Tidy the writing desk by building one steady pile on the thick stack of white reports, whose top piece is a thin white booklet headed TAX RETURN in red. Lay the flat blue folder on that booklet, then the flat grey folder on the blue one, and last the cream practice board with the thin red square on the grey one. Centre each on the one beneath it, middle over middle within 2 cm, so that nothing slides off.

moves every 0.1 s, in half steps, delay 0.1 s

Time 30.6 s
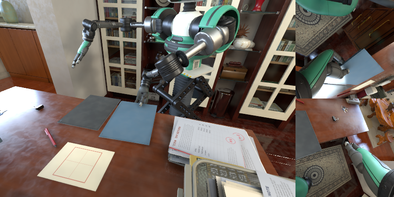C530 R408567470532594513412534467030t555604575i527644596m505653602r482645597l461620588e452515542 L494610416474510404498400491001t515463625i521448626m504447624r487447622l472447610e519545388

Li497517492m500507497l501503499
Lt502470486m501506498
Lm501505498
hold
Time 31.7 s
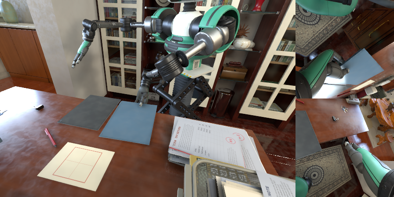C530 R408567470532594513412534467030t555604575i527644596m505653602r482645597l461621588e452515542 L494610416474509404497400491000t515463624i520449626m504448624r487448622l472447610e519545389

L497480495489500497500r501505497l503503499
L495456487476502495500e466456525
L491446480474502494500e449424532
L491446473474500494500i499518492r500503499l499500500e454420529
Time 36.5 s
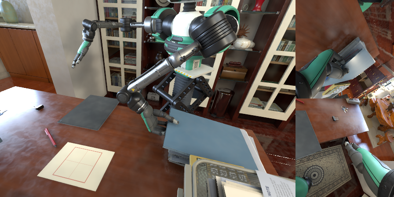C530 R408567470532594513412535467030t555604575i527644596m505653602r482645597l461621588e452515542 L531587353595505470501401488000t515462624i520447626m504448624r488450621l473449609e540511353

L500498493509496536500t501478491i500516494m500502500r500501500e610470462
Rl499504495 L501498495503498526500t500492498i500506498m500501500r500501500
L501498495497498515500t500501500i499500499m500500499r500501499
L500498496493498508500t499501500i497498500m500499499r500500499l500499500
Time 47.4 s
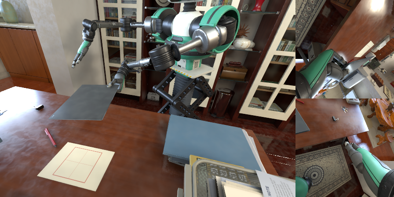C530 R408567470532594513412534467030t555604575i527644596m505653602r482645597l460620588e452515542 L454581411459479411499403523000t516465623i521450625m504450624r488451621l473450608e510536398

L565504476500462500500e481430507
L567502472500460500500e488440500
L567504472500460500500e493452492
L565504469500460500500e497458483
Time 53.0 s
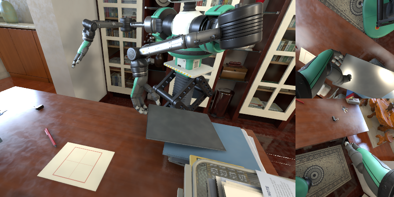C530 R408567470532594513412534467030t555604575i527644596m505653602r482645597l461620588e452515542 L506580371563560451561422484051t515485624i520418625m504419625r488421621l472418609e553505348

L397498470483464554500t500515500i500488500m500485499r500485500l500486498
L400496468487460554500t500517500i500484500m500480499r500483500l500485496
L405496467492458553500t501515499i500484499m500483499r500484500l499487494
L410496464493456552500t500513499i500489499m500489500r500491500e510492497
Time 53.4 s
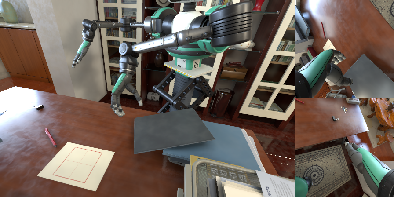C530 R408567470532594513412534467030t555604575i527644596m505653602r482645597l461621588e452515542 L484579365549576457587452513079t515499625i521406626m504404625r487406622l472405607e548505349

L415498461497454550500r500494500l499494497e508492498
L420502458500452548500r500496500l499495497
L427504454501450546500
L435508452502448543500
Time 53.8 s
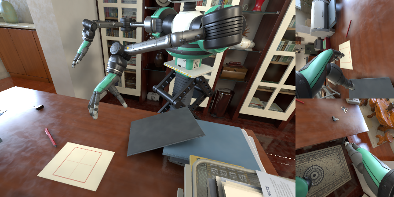C530 R408567470532594512412534467030t555604575i527644596m505653602r482645597l461621588e452515542 L465578358530590470588486545096t515512623i521395624m504393625r487394622l472398604e544507351

L441512446503446540500
L446518443504444539500e500508500
L452524442504442535500e493508504
L460532440502440531500e490514506
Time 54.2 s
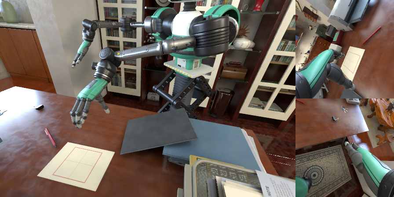C530 R408567470532594513412534467030t555604575i527644596m505653602r482645597l461621588e452515542 L453580348511597481564508577096t515512623i521395624m504393625r487393622l473399604e538512354

L467538438503438529500e487518510
L473538446501446522500
L482524469500470512500
hold
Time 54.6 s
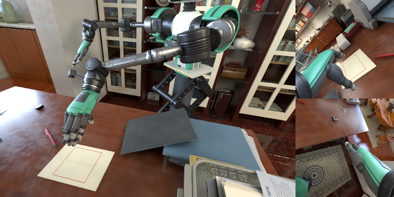C530 R408567470532594512412534467030t555604575i527644596m505653602r482645597l461621588e452515542 L446586336498599485523515596096t515512623i521395624m504393625r487393622l473399604e530520361

hold
L494506497500500500500
Rl500499500
R495500499 L491502496
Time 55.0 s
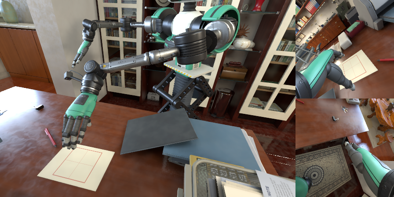C530 R408567470532594512412534467030t555604575i527644596m505653602r482645597l461621588e452515542 L445586336497599485519516597096t515512623i521395624m504393625r487393622l473399604e529520362

R496488498l499502497e520496535 L491490496500500500500e537494476
R496470498498500501500l499504495e524490533 L493472495e544500484
R496456498e524474530 L492456493e543490491
R496448498e522468526 L492450493498500501500e541484495
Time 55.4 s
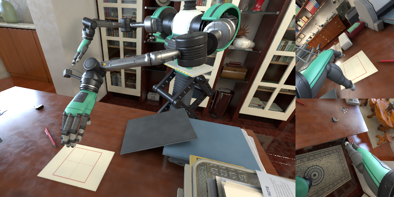C530 R408564470532594512412534467030t555604575i527644596m505653602r482645597l461620589e453516542 L445583336497599485519515597096t515512623i521395624m504393625r487393622l473399604e531522363

R494452497e522468526 L494456490498498501500e538482494
R493456495e521464527 L494462485500498500500e537478492
R493464495e522462529 L493472488e534478494
R494466497e521462532 L494476485501498497500e534476494
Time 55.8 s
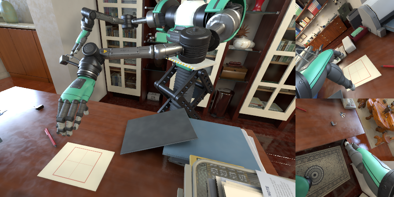C530 R409552470531594512412534467030t555604575i527644596m505653602r482645597l460620588e455511540 L446571335496599484519516597096t515512623i521395624m504393625r487393622l473399604e532519367

R494466497e521462532 L497476483499496498500e534478494
R494466497e520466530 L501478481501494497500e535484496
R494468497e522470529 L500484477e534488499
R493480495e522476529 L502498476500494496500e533494501
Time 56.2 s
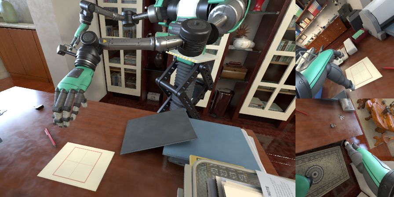C530 R408543470532594512412534467030t555604575i527644596m505653602r482645597l460620588e456505538 L446563335497599485519516597096t515512623i521395624m504393625r487393622l473399604e532514373

Re518490531 L504516475e534512494
R492504498 L504526475e536522482
Le538524471
hold
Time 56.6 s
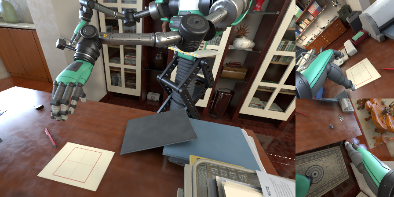C530 R409541470531594513412534467030t555604575i527644596m505653602r482645597l460621588e458504536 L445560336496599484520516597096t515512623i521395624m504393625r487393622l473399604e532512378

hold
L510518513502518480500t500493501i500502501m500503500r500503500l500504502
L516518551503542466500t500487501i500508501m500509500r500509500l500508504
R494502497 L521522569502552460500t500485501i500511501m500513500r500512500l500512505
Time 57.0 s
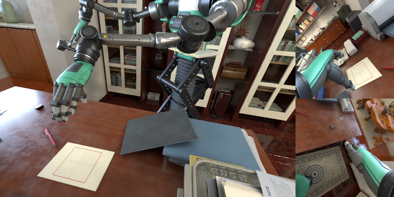C530 R408541470531594513412534467030t555604575i527644596m505653602r482645597l460621588e458504536 L446560338500599485526515595096t515511623i521395624m504394625r487394622l473400605e533513377

L521520571504554459500t500487500i500512500m500513500r500511500l500511503
L525522571504554459500t500487500i500511500m500512500r500511500l500512501
L529522569504554459500t500486500i500511500m500512500r500511500l500510500
L535526568503554457500t500485500i500511500m500512500r500511500l499509499e544504468
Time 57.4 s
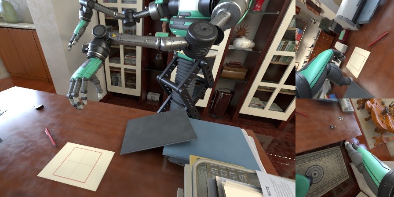C530 R408541470531594513412534467030t555604575i527644596m505653602r482645597l460621588e458504536 L454563354522596481563501577068t515493624i521410625m504409625r488408622l473416610e539517373

L538526566503552457500t500489500i500511500m500512500r500512500l500504500
L541528562503552457500t500498500i500512500m500512500r500512500l500505500
L544528560503552454500t500498500i500505500m500505500r500506500
L548528558503550454500t500498500i500505500m500504500r500505500
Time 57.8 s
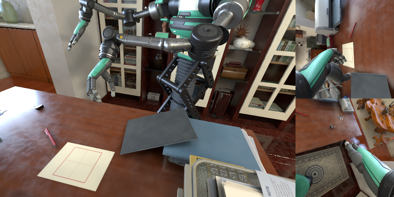C530 R408541470531594513412534467030t555604575i527644596m505653602r482645597l460621588e458504536 L464567368541585468585477547040t515479624i521424626m504425625r488423622l473424609e542518371

L550528554503550454500t501494499i500503499m500501500r500503500
L553528552503550454500t500499500i500502500m500502500
Rl500499500 L555528551505550453500t500496500i500503500
L556528548507548452500t500490498i500506499m500503499
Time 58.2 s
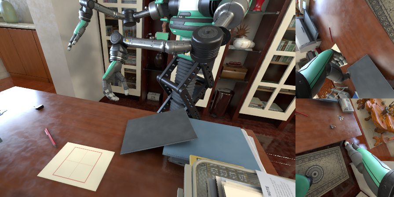C530 R408541470531594513412534467030t555604575i527644596m505653602r482645597l460621588e458504536 L476572379552570451584447514032t515476624i520429625m504428625r488428622l473427609e544519371

Rl500502497 L558526545507548452500t500501500i501500500m500501500e516500488
L562526543507546452500
L563524540509546451500i500496501m500499501
L564524539510544450500
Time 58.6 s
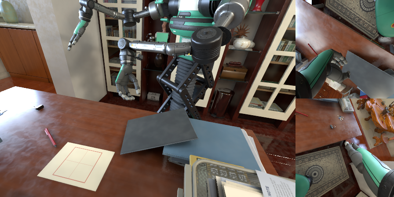C530 R408541470531594513412534467030t555604575i527644596m505653602r482645597l461620589e458504536 L490576388553553434560422485029t515474624i521431625m504430625r488428622l473427609e544520371

L565522536510544450500e503490489
L566520533510542450500e491470484
L562520527511538452500e486466487
L550530517509528460500e489476493
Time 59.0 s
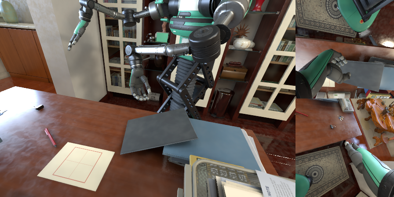C530 R408541470531594513412534467030t555604575i527644596m505653602r482645597l461620589e458504536 L505579395545540420520408466033t515477624i521429626m504429626r488428622l473427609e543518371

L536542509507518473500e494490497
L518554499504510486500e502504499
R494502497499502498500 L507562492
L503566489502500499500
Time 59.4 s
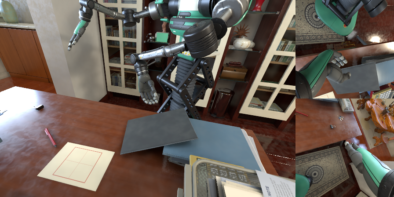C530 R408541470531594513412534467030t555604575i527644596m505653602r482645597l461620589e458504536 L513586397540534415495408460033t515477624i521429626m504429626r488428622l473427609e539516372

L501562490
R492502498500500500500 L499540494
hold
hold
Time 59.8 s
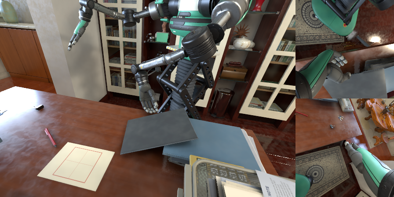C530 R408541470532594512412534467030t555604575i527644596m505653602r482645597l461620589e458504536 L514597395540535415494409460033t515477624i521429626m504429626r488428622l473427609e540520375

hold
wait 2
L496506498
hold
hold
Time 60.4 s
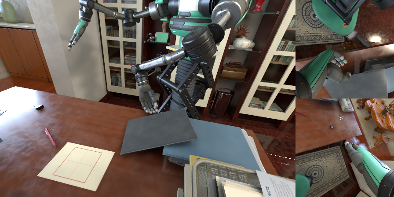C530 R408541470532594512412534467030t555604575i527644596m505653602r482645597l461621588e458504536 L514598395540535415495409460033t515477624i521429626m504429626r488428622l473427609e540520375

L495504499
hold
L496506498499500498500
L502510483495500496500
L507512468492502493500
L510512462489504493500
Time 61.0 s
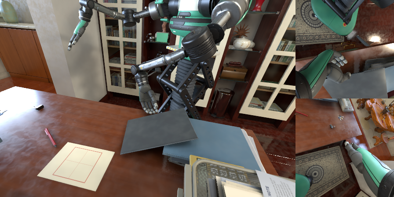C530 R408541470532594512412534467030t555604575i527644596m505653602r482645597l461621588e458504536 L514598393540533415494408461033t515477624i521429626m504429626r488428622l473427609e540520375

L510512462489504493500i500501500r500501500
L508508463490502494500
L511506463491502496500t500499500m500500499l500501500
L511506463493502495500m500499500
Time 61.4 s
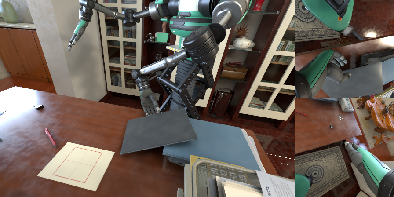C530 R408541470532594512412534467030t555604575i527644596m505653602r482645597l461621588e458504536 L517598385540525412489406469032t515477624i521430626m504431625r488429622l473427609e541520374

L509504464493502495500t500498500i500504500m500503500r500503500l500502500
L505504476489502497500t500496500i500506499m500504500r500505500l500505500
L498502492487502501500t500496500i500506500m500505500r500506500
L496502500488502503500t500496500i500506500m500505500r500506500l500505500
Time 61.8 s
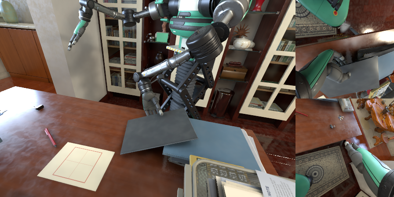C530 R408541470532594512412534467030t555604575i527644596m505653602r482645597l461621588e458504536 L520598379539518410486404475027t515475624i521433626m504433625r488432622l473429609e543519372

Rl500499500 L496502500488502503500t500496500m500504500r500506500l500505500
L498504501489502502500t500496500i500506500m500505500r500506500l500505500
Rl500499500 L497504499491502501500t500496500i500506500m500505500r500506500l500505500
Rl499504495 L497502499492502498500t500496500i500506500m500505500r500506500l500505500e501492495
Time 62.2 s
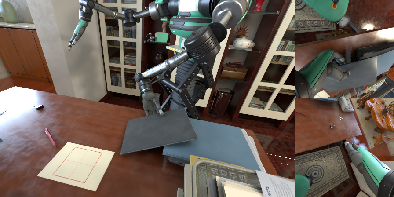C530 R408541470532594512412534467030t555604575i527644596m505653602r482645597l461619590e458504536 L520597379537511408488402484016t515470624i521439626m504439625r488439622l473436609e542520373

L496502500492500498500t500496500i500506500m500505500r500506500l500505500
L496502500491500501500t500496500i500506499m500505500r500506499l500499500
L497504499491502501500t500501500m500505500r500501499l500498500
L497504499493502500500t500499500i500502500m499500500r500502499l500501500
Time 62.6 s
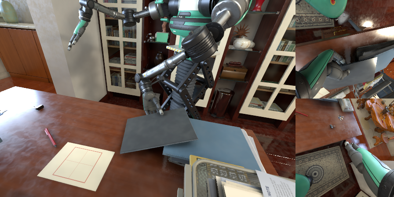C530 R408541470532594512412534467030t555604575i527644596m505653602r482645597l461620589e458504536 L520596379537505407488401490005t516466624i521447626m504445625r487445622l473440609e540520375

L497504499493500500500t501488496i500506498m500501499r500502499l500501500
Lt502476491i499511495m500503497l500502499
Lt503471487i499515493m501507496r501505498l500502499
Lt503474488i499516492r501505498
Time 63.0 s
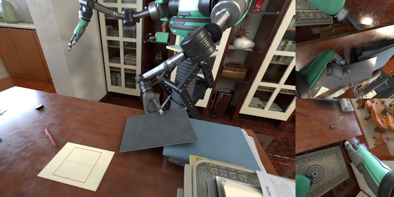C530 R408541470532594512412534467030t555604575i527644596m505653602r482645597l461620588e458504536 L520595379536500407487401495001t515464624i521449625m504447625r487445622l473440609e539521376

L496502500498500501500i500517492m501507497
L496490500495502503500i503518492m500507497
L496478498490502503500
L496474498489500504500
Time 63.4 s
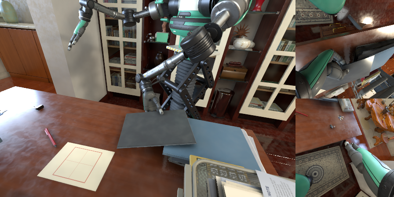C530 R408541470532594512412534467030t555604575i527644596m505653602r482645597l461621588e458504536 L520594379535499406489401497000t515462623i520449625m505447624r487447621l473442609e539520376

L496472500489500504500e499476482
L496472500490500506500e493468483
L497474499489500504500e495474484
L497486499t505472488i500516493m501505498r500502499
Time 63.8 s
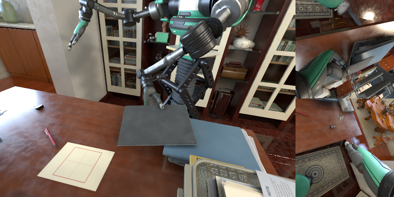C530 R408541470532594512412534467030t555604575i527644596m505653602r482645597l461621588e458504536 L520586379535493407493400504000t514464624i519450625m504448624r487447621l473442609e537516374

hold
hold
Li498514493r501503499
L502504499498500501500
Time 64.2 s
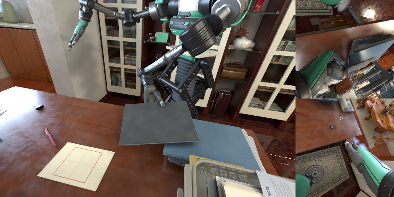C530 R408541470532594512412534467030t555604575i527644596m505653602r482645597l461621588e458504536 L520584379535491407493400507000t515465624i521451625m505448624r487446621l473442609e537515374

L522500494496506505500
L543498487495514507500i495511494
L555498484495516507500
L560498484495514507500
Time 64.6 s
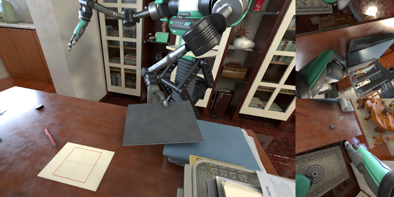C530 R408541470532594512412534467030t555604575i527644596m505653602r482645597l461621588e458504536 L525583377530491405497400509000t515465624i525452624m505448624r488446622l473442609e540513370

L563498482494512506500t505472487i496514493
L565500481496510505500
L568504481497506502500
L570504480497504502500
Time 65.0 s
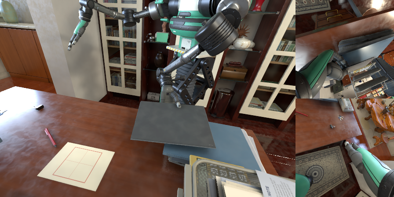C530 R408541470532594512412534467030t555604575i527644596m505653602r482645597l461621588e458504536 L538582373521490403503401511000t514464624i521450625m505447625r488446622l473442609e548510363

Rl500499500 L571504479497506502500e544494477
L571504479498506504500e542492478
Rl499502497 L571504479498504504500t507472488m500506497
Rl499504495 L571504479497504502500
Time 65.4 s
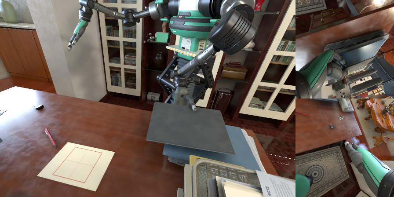C530 R408541470532594512412534467030t555604575i527644596m505653602r482645597l461619590e458504536 L554582369517489402506401512000t514464624i521450625m505447625r488446622l473442609e556508358

L571504479497506502500e572508481
L567504480497506502500e592514483
L543504487e568512490
hold
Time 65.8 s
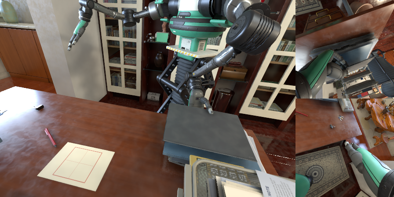C530 R408541470532594512412534467030t555604575i527644596m505653602r482645597l461620589e458504536 L570582365513488402508401513000t514464624i521450625m504448624r488446622l473442609e569508353

hold
hold
hold
L500520493504500500500e526508501
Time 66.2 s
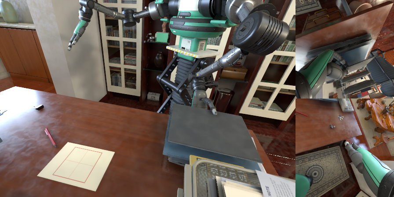C530 R408541470532594512412534467030t555604575i527644596m505653602r482645597l461620588e458504536 L571582364513488402508401514000t514464624i521450625m504448624r488446622l473442609e572508353

L501534486511500498500e541508499
L503530485518500494500e555492491
L502524483525500492500t504471487r500502499e570480489
L503520485530500487500e576474491
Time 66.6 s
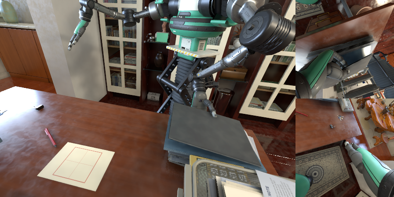C530 R408541471532594512412534467030t555604575i527644596m505653602r482645597l460620588e458504536 L571585363513496401507400505000t516465625i520451625m504452624r488449621l473442609e578506352

L503516489530500485500e571474495
L503514494530500485500e570476501
L503512498528500484500t502477491i499510496m500501498e569478504
L504510500520500491500t501493498i500504499m500502499e556486509
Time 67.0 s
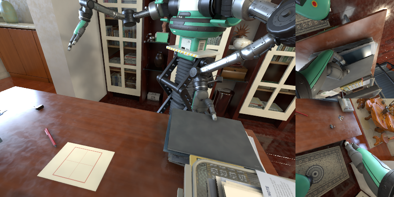C530 R408541470532594512412534467030t555604575i527644596m505653602r482645597l460621588e458504536 L571586361514519403501402481000t515465624i520451625m504451625r488449620l473442609e593499350

L503506498508500498500t501502500i500500499m500501499r500500499l500499500e549490509
L501504497504500502500t501503500i500500499m500501499r500499500l500498500
R493502495 L502504496502502503500t501500500i500501499m500501499r500501500l500499500
L500502493502502503500t500499500i500499500m500500499r500499500l500499500
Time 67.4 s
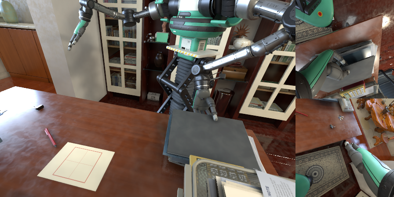C530 R408541470532594512412534467030t555604575i527644596m505653602r482645597l460621588e458504536 L572586362514529406499405470003t515468624i520450624m504450625r488448620l473441609e600496351

L499500494503500505500t500503500i500496500m500497499r500496500l500496500
L499500494506500506500t500508500i500487501m500487500r500493500l500491500
L500500496507500505500t500502500i500494501m500490500r500494501l500497500
L500502496511500503500t500504500i501492501m501485500r500491501l500494500
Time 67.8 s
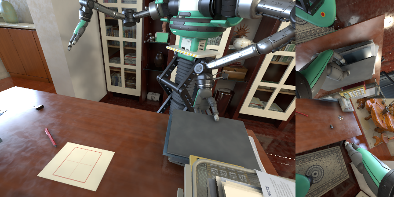C530 R408541470532594512412534467030t555604575i527644596m505653602r482645597l460621588e458504536 L572586361513533406503406467010t515470624i520445625m504446625r488444620l473436609e605494352

L499504491513500502500t500501500m501488500
L499504491514500501500t500507500i500491500m501484499r500493500l500491501
L500504493517500502500t500502500i500496500m501488500r500494500l500497501
L500504493517500502500t500506500i500493500m501483500r500491500l500493500
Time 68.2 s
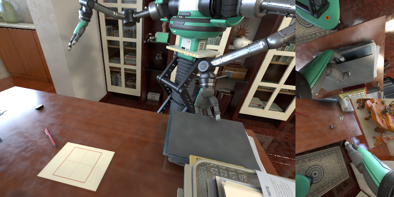C530 R408541470532594512412534467030t555604575i527644596m505653602r482645597l460621588e458504536 L572585360512542410506409458023t515474625i521436626m505436623r488434622l473429609e612490354

Rl500499500 L499504494519502501500t500502500i500496500m500486501r500496500l500497500
L500506496522502501500t500507500i500492500m500482501r500494500l500492499
Rl500502497 L501506497522500501500t500503500i500496500m500485502r500499500e558468531
L500506500522500501500t500506500i500493500m500482501r500494500l500491499
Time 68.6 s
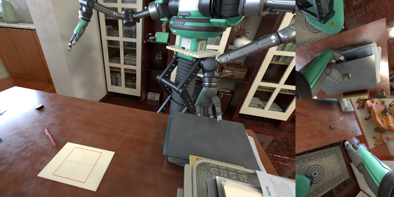C530 R408541470532594512412534467030t555604575i527644596m505653602r482645597l461619590e458504536 L572585359511555417507417445036t515479625i521429626m505428622r488427622l473422609e619487357

L500506500524500502500t500502500i500497500m499485502r500497500l500496500
L500506504522500501500t500505500i500494500m499482501r500494500l500494500
Rl499503496 L499504510517500502500t500502500i500497500m499485502r500497500l500498500
L497504518513500502500t500505500i500494500m499483501r500494500l500496500
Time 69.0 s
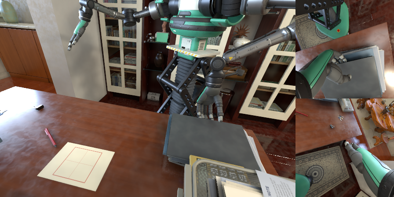C530 R408541470532594512412534467030t555604575i527644596m505653602r482645597l461620589e458504536 L572585360510568427509427432048t515484625i521423626m504419624r487422622l473413609e624483360

L494504522509500499500i500497500m499489501r500497500l500500501
L494504526506500499500t500506500i500495500m499487500r500494500l500501501
L496506528504500500500m500489500r500497500
L497506518m500496500l500501500
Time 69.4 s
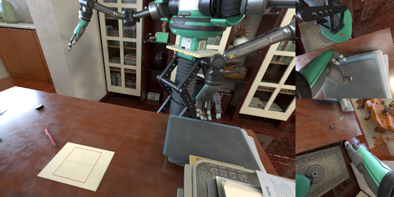C530 R408541470532594512412534467030t555604575i527644596m505653602r482645597l461621588e458504536 L571584365509573433509432427062t515489625i521417626m503408625r487416622l473411609e624483361

Lm501509501
Lm500512501
Lm500510500
hold
